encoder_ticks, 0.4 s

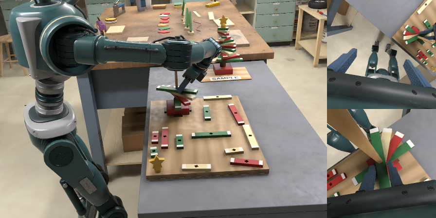R joints 85 38 -101 78 -55 79 -98, 456 -138 125, -39 43 -82, 75 66 -1, 29. L joints 114 30 -75 95 -66 113 -107, 401 111 431, 0 0 -100, 0 -100 0, 110. Torso joints 460. Base. Camera -139 -1273 708, 36 81 -47, 90 -44 -7
3014,2477,903,2939,1420,2949,929,29,3340,2386,1193,3124,1303,3338,828,110,460,0,0,2048

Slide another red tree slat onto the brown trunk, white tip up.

3015,2477,904,2941,1419,2948,932,36,3340,2386,1193,3124,1303,3339,828,110,460,0,0,2048
